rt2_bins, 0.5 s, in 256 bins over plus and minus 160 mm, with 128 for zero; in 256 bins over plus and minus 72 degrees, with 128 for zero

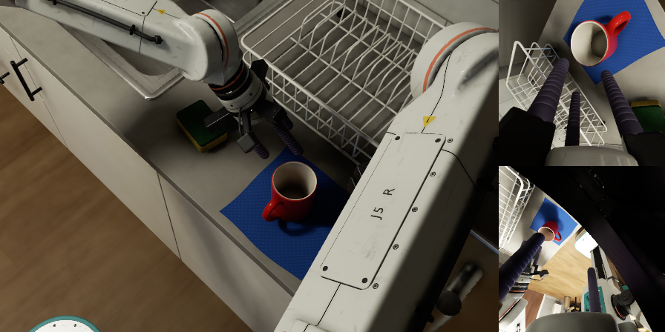R 599 -384 1259, 0 0 -100, 0 -100 0, 116. L 668 -141 1057, 26 -46 -85, -80 39 -46, 60. Camera 257 -452 1875, 36 34 -87, 70 -72 1

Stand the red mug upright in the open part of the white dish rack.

0 128 128 128 128 128 128 0 134 117 103 128 128 128 124
